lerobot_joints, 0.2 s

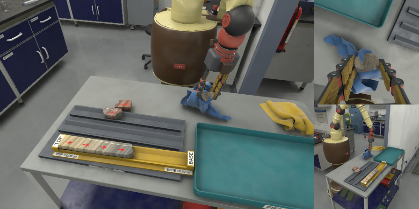R joints -16 29 13 110 -8 33 3, 510 119 130, -8 -11 -99, 36 -93 7, 48. Torso joints 276. Base. Camera 1110 5 583, -74 -9 -67, -15 99 3
{"j1.pos": -16.4, "j2.pos": 29.4, "j3.pos": 13.2, "j4.pos": 110.5, "j5.pos": -8.5, "j6.pos": 32.8, "j7.pos": 2.9, "grip.pos": 37, "t1.pos": 275.5, "forward.pos": 0.0, "left.pos": 0.0, "turn_left.pos": 0.0}

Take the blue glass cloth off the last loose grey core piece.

{"j1.pos": -16.1, "j2.pos": 24.5, "j3.pos": 15.0, "j4.pos": 115.1, "j5.pos": -11.5, "j6.pos": 24.3, "j7.pos": 10.4, "grip.pos": 30, "t1.pos": 275.6, "forward.pos": 0.0, "left.pos": 0.0, "turn_left.pos": 0.0}
